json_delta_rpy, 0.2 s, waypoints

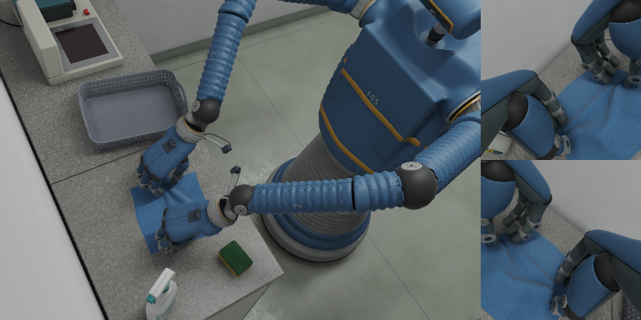R 867 -101 896, 0 0 -100, 100 9 0, 30, tips 27 45 198, 37 101 200, 7 102 200, -22 102 194. L 897 76 896, 0 0 -100, -92 39 0, 29, tips 27 -46 198, 37 -101 200, 7 -102 200, -22 -103 194. Camera 1194 505 2199, -39 -38 -84, -85 51 16

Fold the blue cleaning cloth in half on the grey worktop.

{"right": {"position": {"x": 3.7, "y": -2.1, "z": -6.7}, "rotation": {"roll": -0.3, "pitch": -0.2, "yaw": -0.1}, "grip": 0.13, "thumb": {"thumb_x": 0.0, "thumb_y": 6.0, "thumb_z": 0.0}, "index": {"index_x": 0.0, "index_y": -6.0, "index_z": 0.0}, "middle": {"middle_x": 0.0, "middle_y": -5.0, "middle_z": 0.0}, "ring": {"ring_x": 0.0, "ring_y": -5.0, "ring_z": 0.0}}, "left": {"position": {"x": 2.9, "y": 0.2, "z": -7.0}, "rotation": {"roll": 0.1, "pitch": 0.0, "yaw": 0.0}, "grip": 0.13, "thumb": {"thumb_x": 0.0, "thumb_y": -5.0, "thumb_z": 0.0}, "index": {"index_x": 0.0, "index_y": 6.0, "index_z": 0.0}, "middle": {"middle_x": 0.0, "middle_y": 5.0, "middle_z": 0.0}, "ring": {"ring_x": 0.0, "ring_y": 5.0, "ring_z": 0.0}}}
